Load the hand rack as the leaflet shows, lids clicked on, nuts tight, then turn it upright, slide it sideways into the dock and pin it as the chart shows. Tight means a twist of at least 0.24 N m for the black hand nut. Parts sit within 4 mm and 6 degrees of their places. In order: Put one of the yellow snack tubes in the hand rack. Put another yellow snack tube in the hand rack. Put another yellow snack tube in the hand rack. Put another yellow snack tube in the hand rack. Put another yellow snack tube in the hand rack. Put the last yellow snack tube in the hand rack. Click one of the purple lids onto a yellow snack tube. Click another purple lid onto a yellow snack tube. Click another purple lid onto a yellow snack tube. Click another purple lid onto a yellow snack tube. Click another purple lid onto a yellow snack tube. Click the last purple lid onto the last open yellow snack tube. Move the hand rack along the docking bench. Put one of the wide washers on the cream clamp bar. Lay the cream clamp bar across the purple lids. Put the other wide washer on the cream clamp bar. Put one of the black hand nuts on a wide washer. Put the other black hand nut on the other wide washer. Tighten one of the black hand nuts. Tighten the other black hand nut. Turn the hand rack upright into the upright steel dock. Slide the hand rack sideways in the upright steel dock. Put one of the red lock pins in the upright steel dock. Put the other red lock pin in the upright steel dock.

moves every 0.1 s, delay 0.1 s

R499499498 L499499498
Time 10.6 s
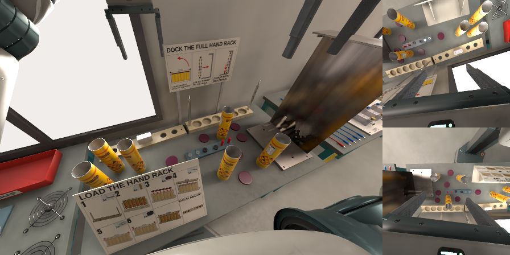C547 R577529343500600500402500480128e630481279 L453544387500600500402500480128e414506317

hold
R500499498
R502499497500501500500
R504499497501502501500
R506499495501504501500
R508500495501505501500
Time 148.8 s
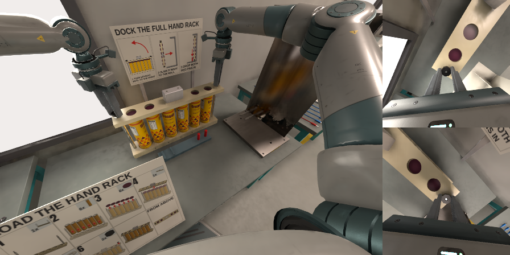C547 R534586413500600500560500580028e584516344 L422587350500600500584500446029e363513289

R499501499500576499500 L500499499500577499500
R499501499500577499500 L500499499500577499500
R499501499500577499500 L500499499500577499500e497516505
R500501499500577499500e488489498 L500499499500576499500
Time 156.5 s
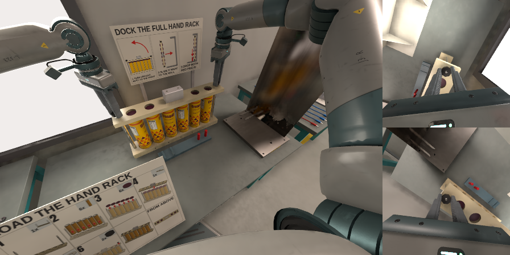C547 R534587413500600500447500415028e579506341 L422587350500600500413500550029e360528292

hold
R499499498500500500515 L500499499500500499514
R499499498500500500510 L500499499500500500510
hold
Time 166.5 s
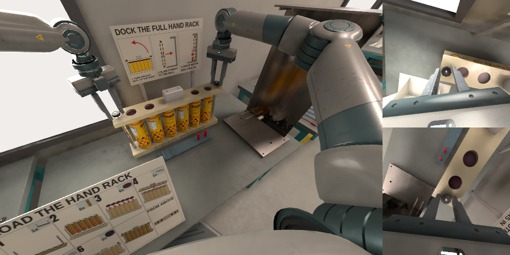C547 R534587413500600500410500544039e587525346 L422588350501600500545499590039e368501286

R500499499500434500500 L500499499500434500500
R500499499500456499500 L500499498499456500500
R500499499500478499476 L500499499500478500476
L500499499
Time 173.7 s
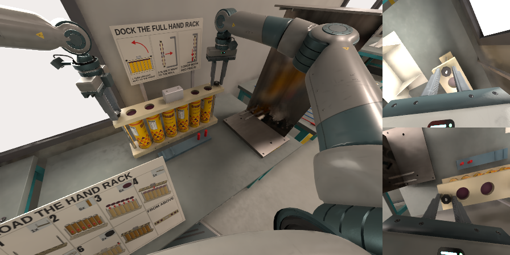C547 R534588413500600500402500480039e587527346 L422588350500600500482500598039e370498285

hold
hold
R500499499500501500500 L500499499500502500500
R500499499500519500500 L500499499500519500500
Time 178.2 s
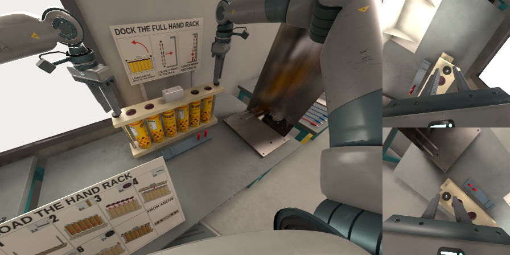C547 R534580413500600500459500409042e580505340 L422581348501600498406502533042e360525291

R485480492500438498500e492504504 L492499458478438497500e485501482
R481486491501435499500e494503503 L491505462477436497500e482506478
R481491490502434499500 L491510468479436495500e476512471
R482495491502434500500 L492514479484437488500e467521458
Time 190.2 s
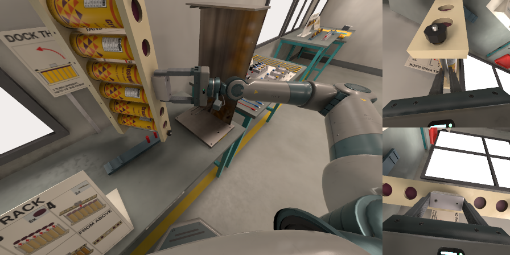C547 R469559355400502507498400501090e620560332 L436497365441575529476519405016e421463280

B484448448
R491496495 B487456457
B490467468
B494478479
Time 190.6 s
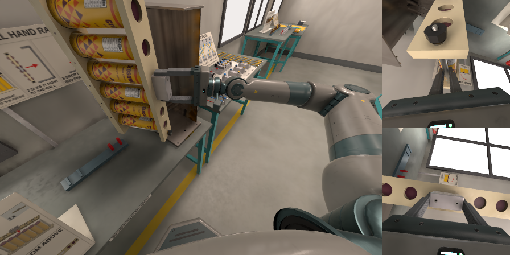C547 R469558356400502507498400500090e620560331 L436497365441575530476519405016e421463281

B497491490
hold
hold
hold
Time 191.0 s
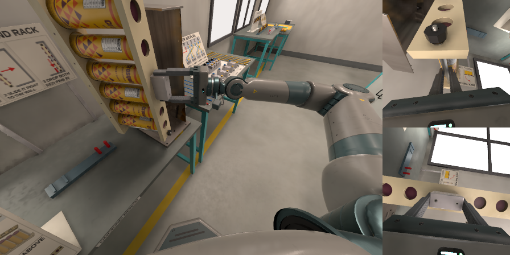C547 R468559356400502507498400500090e618560333 L435498365441575529476519405016e420463280

hold
hold
hold
hold
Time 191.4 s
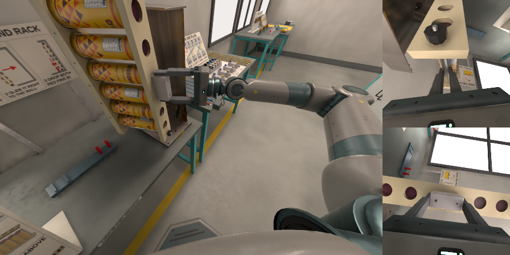C547 R469559356400502507498400501090e619561332 L436498365440575529476518405016e422463281

hold
R498496496500499499500 L498499497500500500500
hold
hold
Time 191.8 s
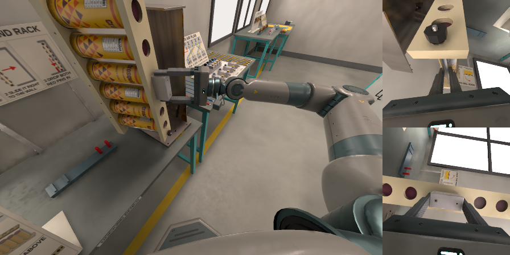C547 R469559356400502507498400501090e620561332 L436498365441575529476518405016e422463281

hold
hold
R490496495501501503500 L504495502502504501500
R490499499502504503500e491457508 L506498508502506500500e502502502
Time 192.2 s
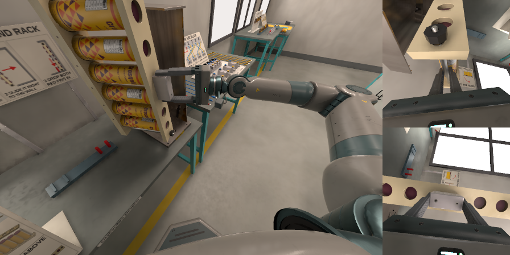C547 R470559356400505507495400501090e620561332 L435499365441576528477518404016e421464281

R491503505502508503500e487436509 L508501516502510500500e500506509
R492506511502512503500e479439511 L510504524502514500500e498509512
R491510515503516503500e472455513 L512507531502517501500
R490513519503518504500e465472517 L514509535502519502500
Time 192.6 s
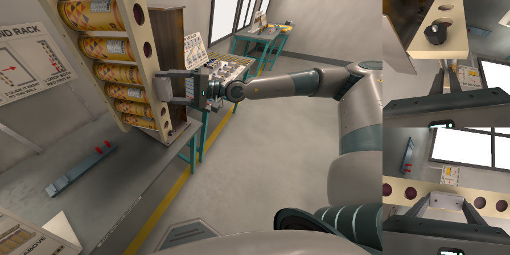C547 R469561358401503515497400501090e618541333 L437500371443575534469519407016e420465283

R490516521503518504500 L515511535502519503500
R491518520503515504500 L514515531502516502500
R493521517502511503500 L513519524501511502500
R496525513 L511523516501506501500
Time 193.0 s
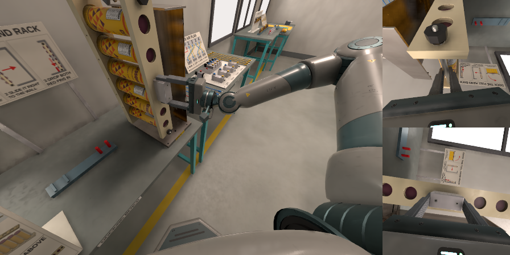C547 R468567365407500537500400499090e608532338 L440506383451573547448519417016e418469287

R498525510 L510524509
R500522506 L509521503
R500515503 L508515499
R499508500502500500500 L505508497501501499500
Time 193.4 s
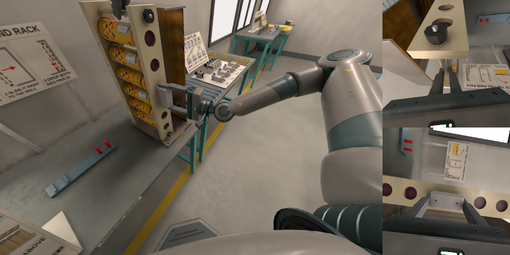C547 R468578369409499541502400500090e606541340 L442516389452572550444518419016e417473291

R499503498501499499500 L503504496500500498500
R500500498 L502502497499500498500
R501498499501499499500 L503500498499500498500
Re497497501 L504500498499500498500
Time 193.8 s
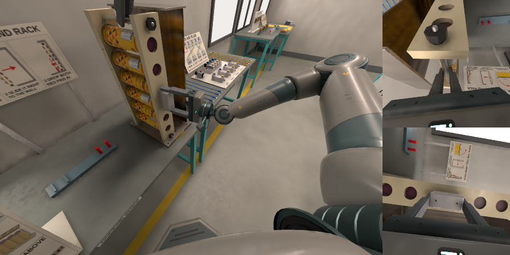C547 R469581370409500541500400500090e607542340 L442519389453573550444519419016e416474293

hold
hold
hold
hold
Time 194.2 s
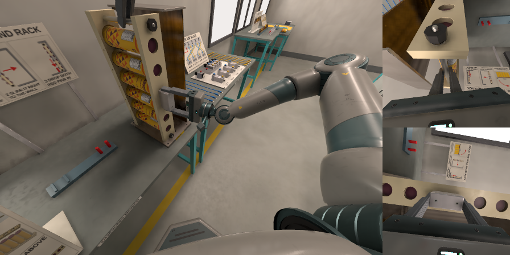C547 R469581370409500541501400500090e606542341 L443519390453573549444519419016e416474293

hold
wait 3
L501500498499500498528
hold
hold
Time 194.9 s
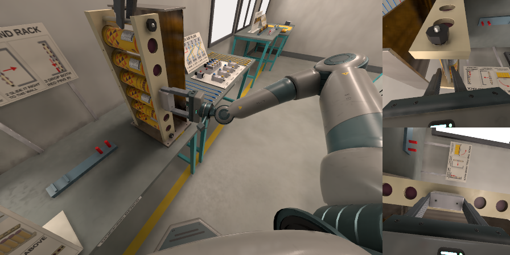C547 R469581370409500540500400499090e606542341 L443519390453573549444519419043e417474294

hold
hold
L502493493
L508483486
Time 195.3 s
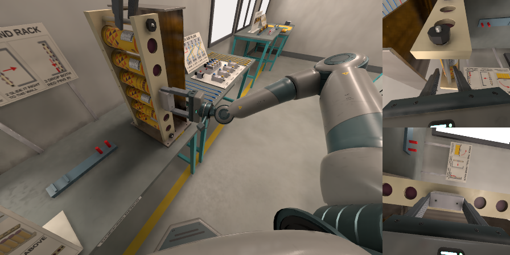C547 R469581370409500541500400500090e606542341 L443519390454574549445519419044e416474294

L504478474
L491480462
L470493455e462489469
L451508455500500499510e446496466
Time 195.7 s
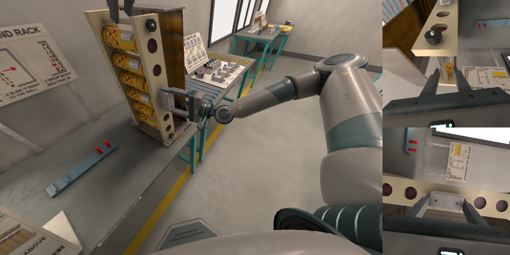C547 R469581370409500540500400500090e605542341 L443514382454574549445519419044e415471290

L442525461e440505471
L442538469e441513478
L451547478500494492500
L462553486501486480500
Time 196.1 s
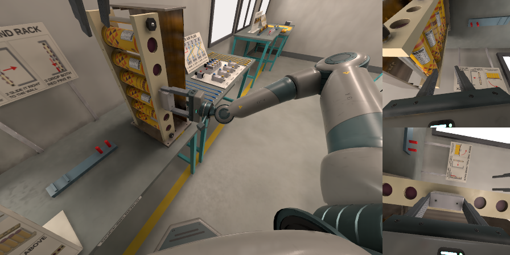C547 R469581370409500541500400500090e606541341 L426521371455574549445520419054e397470279

L472559495502479470500
L478565502502475464500e452542506
L483570507503474463500e454547507
L486572510503474462500e455550506
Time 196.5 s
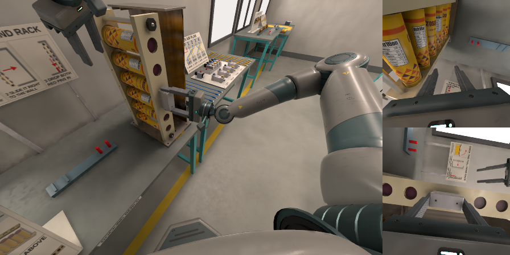C547 R469581370409500541500400500090e606541341 L415544370473587542478537410054e376484278

L489573513503474462500e455555504
L489573514503474462500e455558501
L489572515504474462500e456561497
L489571515504474462500e458563493
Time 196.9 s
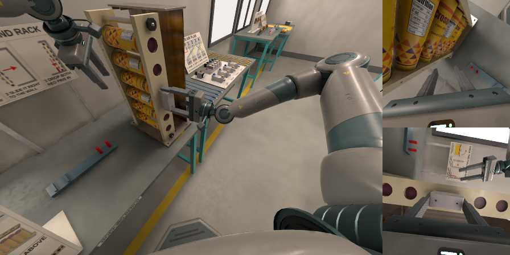C547 R469581370409500541500400500090e606542341 L412566374496592540517540410054e365497279

L488570516504475462500e461565490
L488570517504475462500e465566489
L488569518504474462500e470566489
L488568518504474462500e475567490
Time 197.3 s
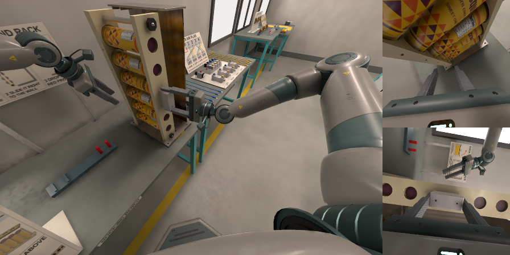C547 R469581370409500541500400500090e607541341 L408592381525585547561524425054e350523275

L492565521504477466500e484562497
L498561526504482473500e495554509
L505552528503488483500
L511541527502493491500
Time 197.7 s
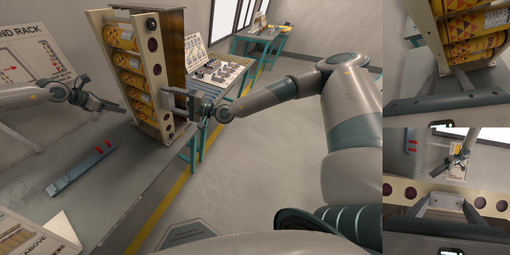C547 R469580370409500541500400500090e607541341 L406611388539573556580503440054e346537274

L511526520
L508512511
hold
hold
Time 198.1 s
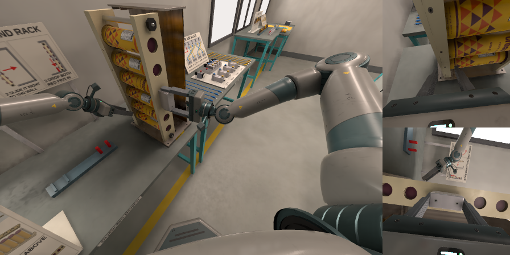C547 R469581370409500541500400500090e606541341 L409620394540571558583499444054e348545280

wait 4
L501498499
hold
hold
L501499499
hold
L501499499
hold
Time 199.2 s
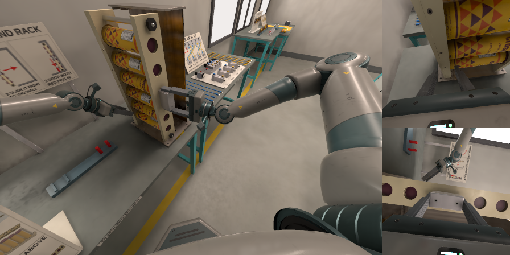C547 R469581370409500541500400500090e606541341 L409620394540571558583499444054e349544281

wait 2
L504498506
L508498514
L511503518
L512509517
L508510511501499501500
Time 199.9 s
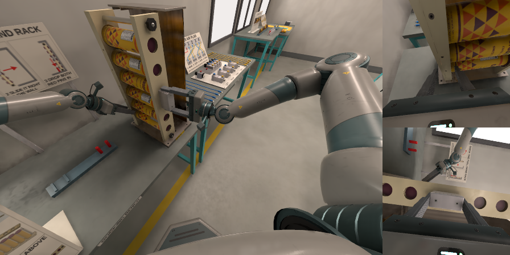C547 R469581370409500541500400500090e606541341 L411621399540571558583499444054e352546286

hold
L502501501
L501498499500500500500
hold
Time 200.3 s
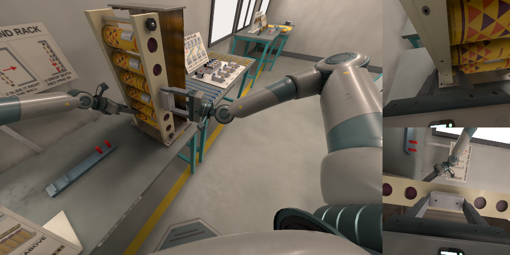C547 R469581370409500541500400500090e606541341 L413623401539571559583500444054e353546287

L501499499500500500460
L501499498500500500460
L501499498500500500460
L501499498500500500490
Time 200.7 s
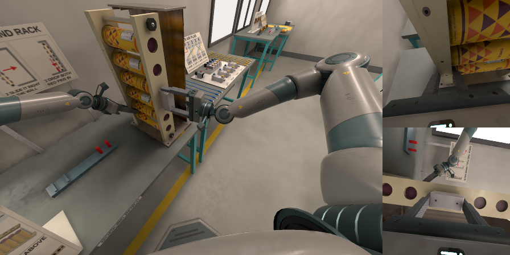C547 R469581370409500541500400500090e606542341 L413623401540571559583500444034e353546288

L501499498500500500490
L501499498500500500490
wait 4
R503498500 L505499500
R506499502500501499500 L509499503500501500500
R510499505 L513499507
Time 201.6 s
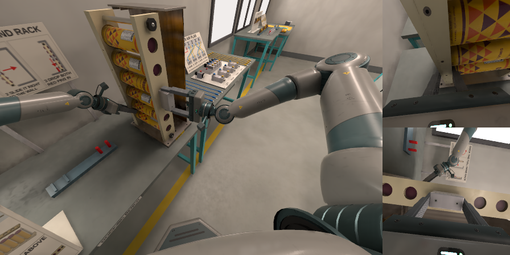C547 R470581370409500541500400500090e607542340 L413623401540571558583500444034e354546288

R512499510 L515499512
R513499513 L516498515
R513499516 L515498517
R513499517 L515498517
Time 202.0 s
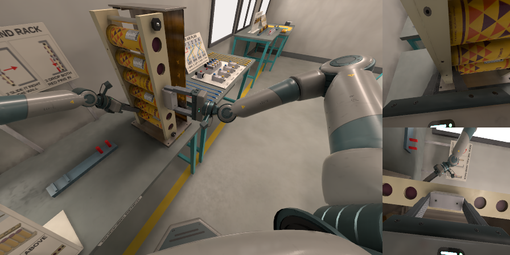C547 R473581373409500541500400500090e610543339 L416623404540571558582500443034e356547291

R513498518 L515498518
R515498520 L517498521
R517498524 L520498525
R519498527 L522498527
